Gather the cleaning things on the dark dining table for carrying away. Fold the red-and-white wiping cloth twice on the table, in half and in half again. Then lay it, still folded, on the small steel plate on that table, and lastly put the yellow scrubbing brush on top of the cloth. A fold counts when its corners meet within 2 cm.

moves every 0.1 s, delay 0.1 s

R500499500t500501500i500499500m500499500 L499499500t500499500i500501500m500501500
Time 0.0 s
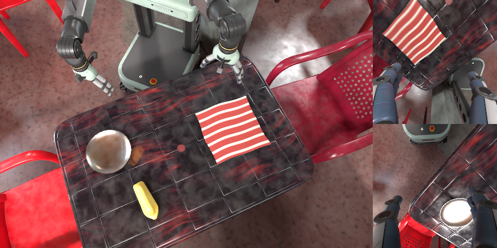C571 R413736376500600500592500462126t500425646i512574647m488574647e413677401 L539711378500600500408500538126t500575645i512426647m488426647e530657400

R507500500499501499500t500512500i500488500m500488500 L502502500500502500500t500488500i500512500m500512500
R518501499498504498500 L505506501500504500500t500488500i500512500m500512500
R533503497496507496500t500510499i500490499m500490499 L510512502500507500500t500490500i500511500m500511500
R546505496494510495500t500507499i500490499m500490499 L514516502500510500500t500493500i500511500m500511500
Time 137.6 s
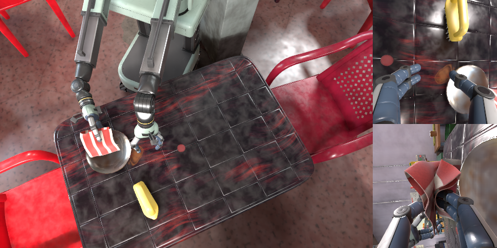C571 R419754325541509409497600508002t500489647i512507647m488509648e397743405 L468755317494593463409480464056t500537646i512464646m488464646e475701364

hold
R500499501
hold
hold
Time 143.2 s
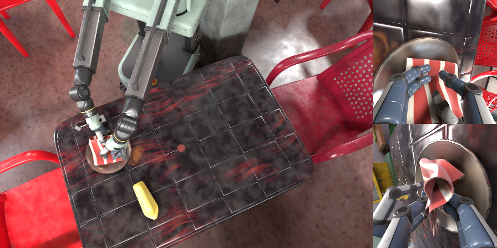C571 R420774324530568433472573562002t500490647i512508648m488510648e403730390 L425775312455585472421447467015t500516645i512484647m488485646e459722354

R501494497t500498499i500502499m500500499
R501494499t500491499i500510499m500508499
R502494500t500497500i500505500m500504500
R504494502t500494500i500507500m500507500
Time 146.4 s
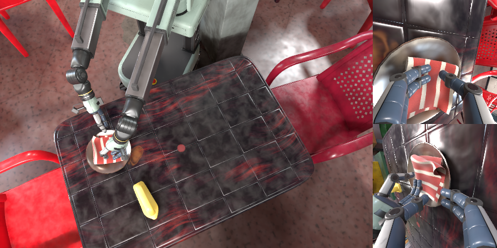C571 R416767344527575440469566568022t500480646i512519647m488519647e402720406 L425776312455585472421447468015t500516645i512485647m488485647e459723354

hold
hold
R500499500
hold
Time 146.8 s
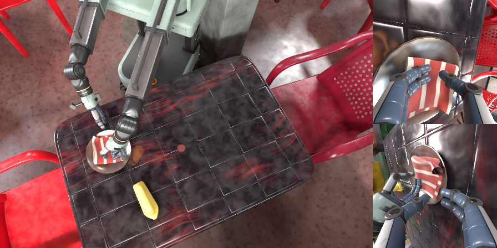C571 R415766346527575440469566568022t500480646i512519647m488519647e402719407 L425776312455585472421447468015t500516645i512485647m488485647e459723354

R499498501 L500499500t500505500i500492500m500493500
R495496505 L501492501499499499500i500491500m500492500
R490493510 L502484501498499499500i500491500m500492500
R483490517 L504473501497499499500
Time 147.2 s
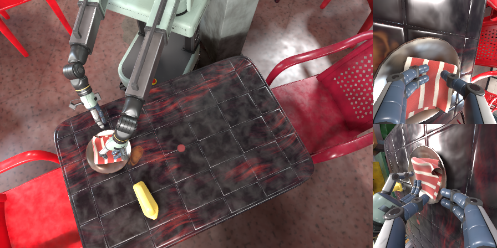C571 R414765347527575440469566568022t500480646i512519647m488519647e400718409 L426774313456585471421448467026t500521645i512477647m488478647e458721355

R478487521 L506467501497498498500t500507500i500494500m500494500
R475487523 L509467498495497497500t500510500i500493500m500492500
R476489523 L511472496493496496500t500509500i500495500m500494500
R478491522 L513479493489494494500
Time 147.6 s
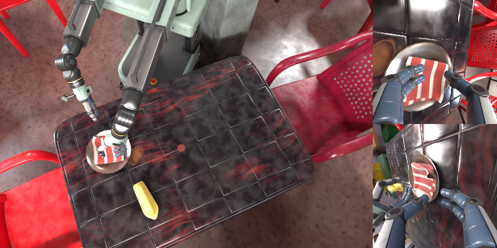C571 R405761355527575440469566568022t500480646i512519647m488519647e393715416 L429763312460584465421448468042t500530645i512470647m488471647e459712358

R479492520 L514484492486492492500
R478492521 L516486490484491491500
R476492522 L518486488483491491500
R476492524 L519486487483491491500
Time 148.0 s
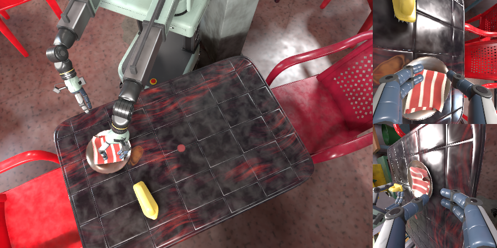C571 R397758363527575440469566568022t500480646i512519647m488519647e387713424 L435757308473580446419451469045t500532645i512470647m488470647e458710365

R475493524 L519487487483491491500
R476493524 L520489486483491491500
R475493524 L522491484483491490500
R473494525 L525496479483490490500
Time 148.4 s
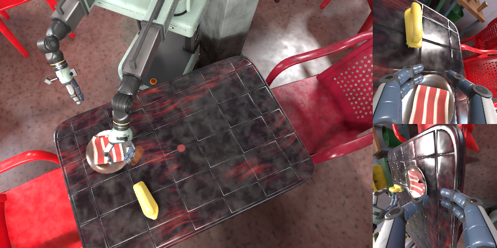C571 R388755371527575440469566568022t500480646i512519647m488519647e380711432 L443753302489568428416454470045t500532645i512470647m488470647e457712370

R471495527 L528500475483490491500
R470495528 L530504472483490491500
R471495528 L530505472484491491500
R475496524 L525505476486493492500
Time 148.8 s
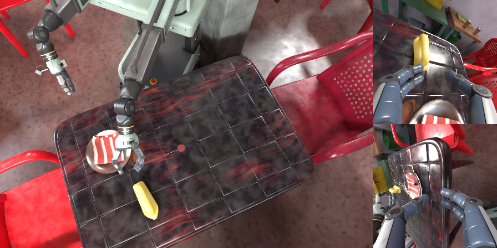C571 R377754381527575440469566568022t500480646i512519647m488519647e372710441 L454754292505552415415458469045t500532645i512470647m488470647e457721368

R481497518 L520504482489494494500
R489498511 L512502489493496496500
hold
hold
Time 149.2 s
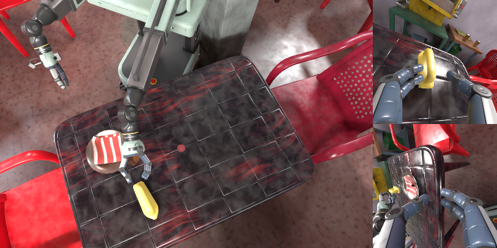C571 R372753386527575440469566568022t500480646i512519647m488519647e368709445 L459755286513543411414459468045t500532645i512470647m488470647e458727365

hold
hold
hold
hold
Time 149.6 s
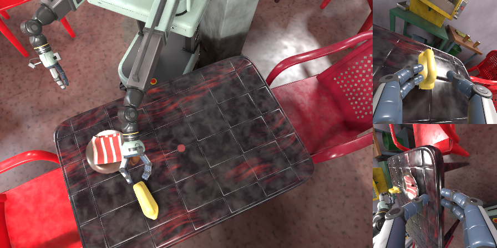C571 R372753386527575440469566568022t500480646i512519647m488519647e368709445 L459755286513543411414460468045t500532645i512470647m488470647e458727365

hold
hold
L501503496
L501508491
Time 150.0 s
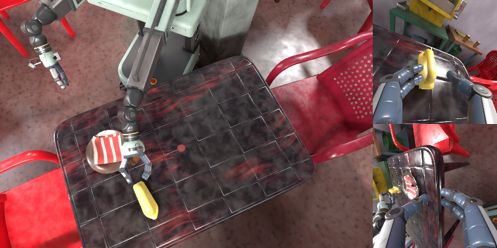C571 R372753386527575440469566568022t500480646i512519647m488519647e368709445 L459755286513543411414460468045t500532645i512470647m488470647e458727365

L502514485
L503516482
L503516480
L503514481
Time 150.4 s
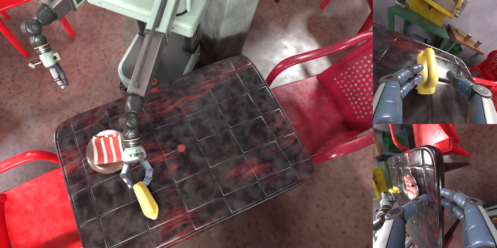C571 R372753386527575440469566568022t500480646i512519647m488519647e368709445 L460761280513543411414460468045t500532645i512470647m488470647e458732359

L502510484
L502507488
L502504493
hold
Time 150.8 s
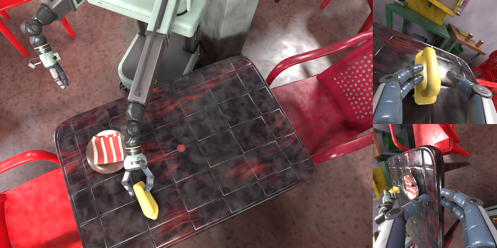C571 R372753386527575440469566568022t500480646i512519647m488519647e368709445 L461764275513543411414460468045t500532645i512470647m488470647e459735354

hold
hold
L500499501500500501500t500495500i500505500m500505500
hold
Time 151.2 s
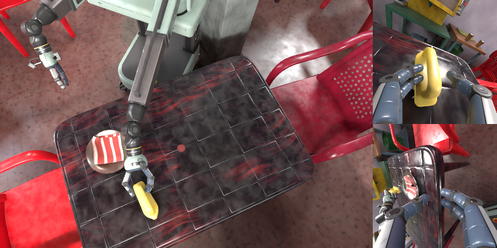C571 R372753386527575440469566568022t500480646i512519647m488519647e368709445 L461764275513543411414459468043t500531645i512471647m488470647e459735354

Lt500495500i500505500m500505500
Lt500495500i500505500m500505500
Lt500495500i500505500m500505500
Lt500495500i500505500m500505500
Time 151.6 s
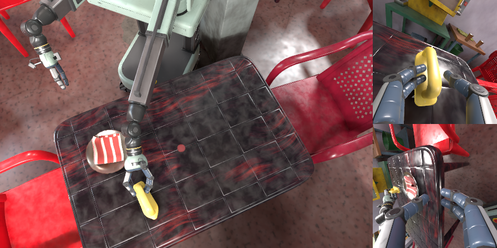C571 R372753386527575440469566568022t500480646i512519647m488519647e368709445 L461764275513543411415459468031t500525645i512476647m488476647e459735354

Lt500495500i500505500m500505500
Lt500496500i500505500m500505500
Lt500496500i500502500m500505500
Lt500501500i500500499m500505500
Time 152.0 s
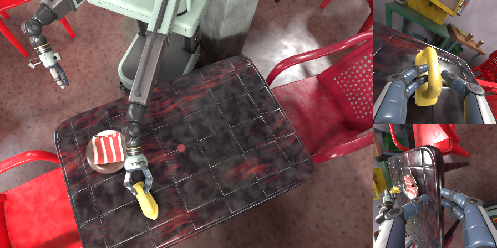C571 R372753386527575440469566568022t500480646i512519647m488519647e368709445 L461764275513543411415459468022t500520646i512480647m488482647e459735354

Lm500505500
Lm500505500
Lt500496499i500503500m500502499
Lt500489496i500507498m500506497
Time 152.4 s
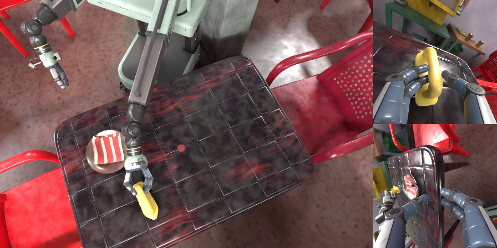C571 R372753386527575440469566568022t500480646i512519647m488519647e368709445 L461764275513543411415459468020t500521646i512480646m488487647e459735354

Lt500489496i500507498m500506497
Lt500489496i500509497m500508497
Lt500488495i500510496m500510496
L500498501t500486495i500512496m500511496
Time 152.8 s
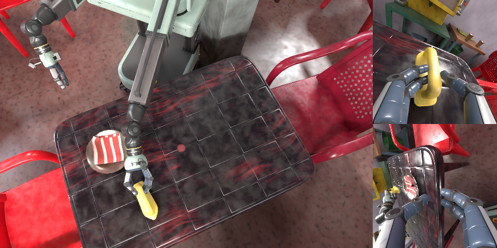C571 R372753386527575440469566568022t500480646i512519647m488519647e368709445 L461764275513543411415459468017t500518645i512481646m488487646e459735354

L499492503t500485494i500513496m500511495
L497484505t500483493i500514495m500513494
R500499500 L494474508500501500500
L492467510m500512495
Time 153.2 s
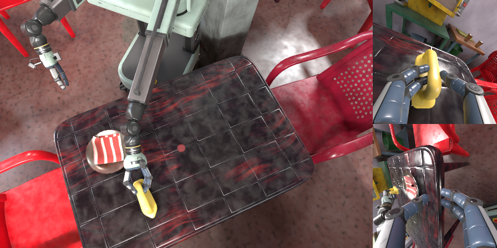C571 R372753386527575440469566568022t500480646i512519647m488519647e368709445 L460760276512543411415459468014t500517644i512482646m488489645e459731355

L489465514i500514495
L486467518500501500500t500482492i500516494m500513495
L480475526500503500500
L475483533500505500500
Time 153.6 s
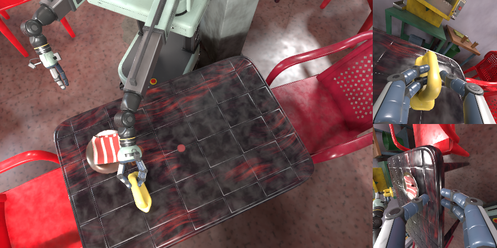C571 R372753386527575440469566568022t500480646i512519647m488519647e368709445 L455749283511543410414459470014t500517644i512482646m488489645e455721362

L470491540500506500500
L467496543500506500500
L466498545500506500500
L465498545499506500500
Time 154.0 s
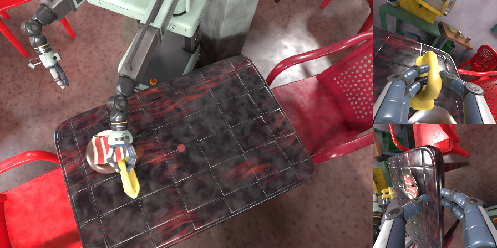C571 R372753386527575440469566568022t500480646i512519647m488519647e368709445 L443747298504543410412459476014t500517644i512482646m488489645e450719376

L465498545500507500500
L465498545500507500500
L465498545500507500500
L466499545500506500500
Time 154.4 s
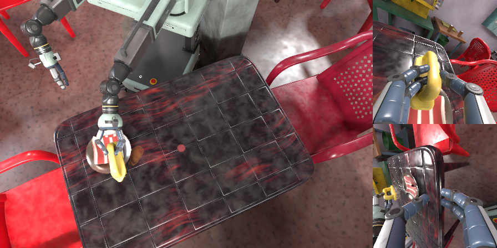C571 R372753386527575440469566568022t500480646i512519647m488519647e368709445 L432746312497543410410459483014t500517644i512482646m488489645e445719388

L469500542500506500500
L472502537500506500500
L479508527
L486515518500502500500
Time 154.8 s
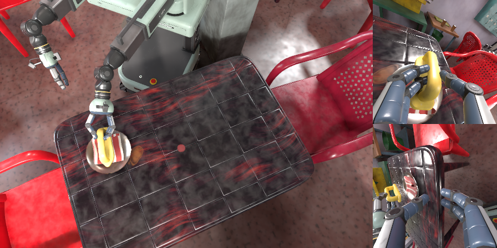C571 R372753386527575440469566568022t500480646i512519647m488519647e368709445 L419747328490543410409459490014t500517644i512482646m488489645e438720405

L493518509
L498515503500501500500
L500509501
hold
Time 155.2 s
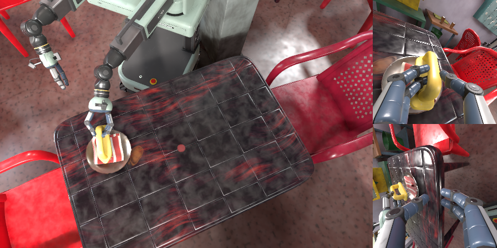C571 R372753386527575440469566568022t500480646i512519647m488519647e368709445 L418753330489543410409459491014t500517644i512482646m488489645e438725406

L500500500
hold
Li500517493m500512495
L501499500
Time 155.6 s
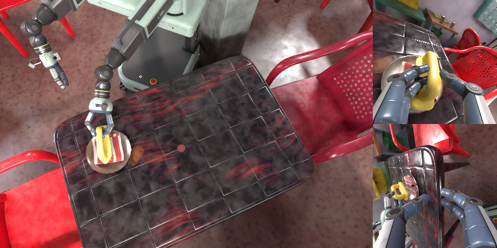C571 R372753386527575440469566568022t500480646i512519647m488519647e368709445 L418754330489543410409459491014t500517644i512482646m488489645e438725406

L502499499498500501500
L502499498
L502499499
hold
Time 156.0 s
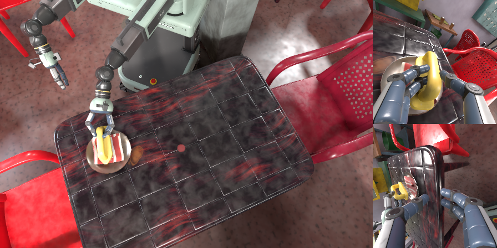C571 R372753386527575440469566568022t500480646i512519647m488519647e368709445 L418754330489541410410458492014t500517644i512482646m488489645e438726406

hold
hold
L502500500497503501500
L505501500495507503500
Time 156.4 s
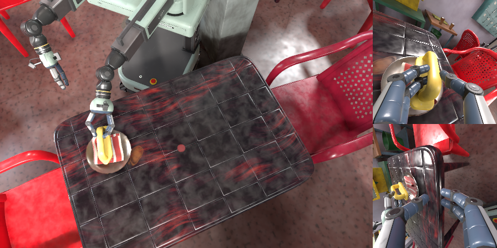C571 R372753386527575440469566568022t500480646i512519647m488519647e368709445 L418754330488540409410457493014t500517644i512482646m488489645e439726406

L507502499494510504500
L507502499494511504500
L507502499494512504500
L506504500495511504500
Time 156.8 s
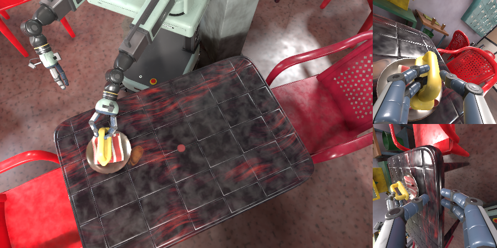C571 R372753386527575440469566568022t500480646i512519647m488519647e368709445 L420755330474533409412453509014t500517644i512482646m488489645e448731407

L504507501495510504500
L503509500495508503500t500483493m500511496
L503506499
hold
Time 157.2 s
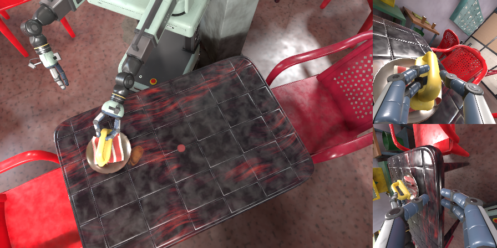C571 R372753386527575440469566568022t500480646i512519647m488519647e368709445 L421758329463526411415451520014t500516644i512482646m488489646e454736406

hold
hold
hold
L500500501500501501500
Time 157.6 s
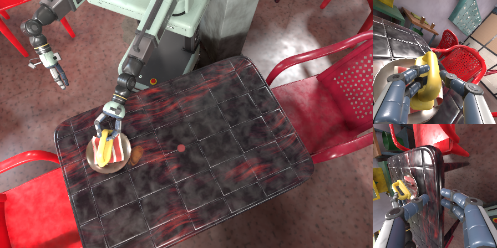C571 R372753386527575440469566568022t500480646i512519647m488519647e368709445 L422758329463526411415451520014t500516644i512482646m488489646e454737406

L501502501
L501504500
L501505500i500518492
L500505500
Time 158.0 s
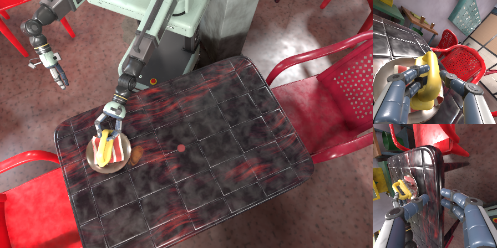C571 R372753386527575440469566568022t500480646i512519647m488519647e368709445 L422759329462526411416450521014t500516644i512482646m488489646e454738406

L500504501
L500503500
L500503500
L500503500
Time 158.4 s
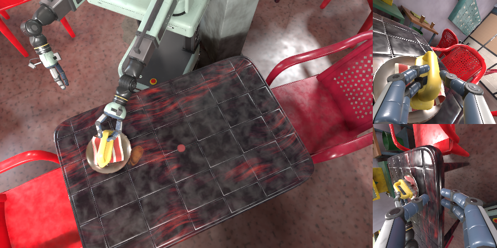C571 R372753386527575440469566568022t500480646i512519647m488519647e368709445 L422761329462526411416450521014t500517644i512482646m488489646e454739406

hold
L500502501
hold
hold
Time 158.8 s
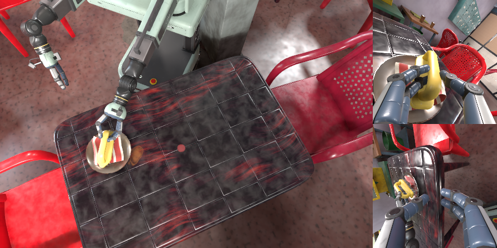C571 R372753386527575440469566568022t500480646i512519647m488519647e368709445 L422762330462526411416450521014t500517645i512483646m488489646e454740406

L500499500
hold
hold
hold
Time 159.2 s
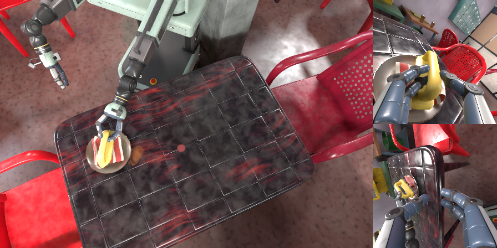C571 R372753386527575440469566568022t500480646i512519647m488519647e368709445 L422762330462526411416450521014t500517645i512483646m488489646e454740406

hold
hold
Lt500489495i500512495m500507497
Lt500497499i500503499m500502499
